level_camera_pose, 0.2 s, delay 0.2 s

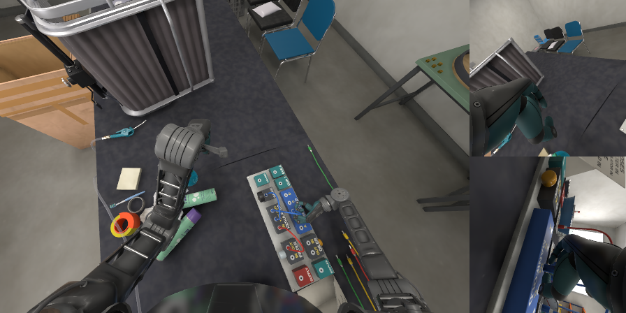R 294 838 35, -80 53 29, -34 0 -94, 12, tips 18 28 106, 17 66 107, 6 44 74, -10 40 68. L -91 475 235, 0 100 0, 0 0 -100, 11, tips 18 -28 106, 18 -65 107, 6 -43 75, -10 -41 66. Base. Head 0 69. Camera 895, 0 93 36, 100 0 0
R574709259420553529466500406012t500500500i500500500m500500500r500500500 L477619309500600500500500400011t500500500i500500500m500500500r500500500 B500500500 E500500

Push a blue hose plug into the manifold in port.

R577707257420553529466500406012t500499500i500499500r500500499 Lt500501500
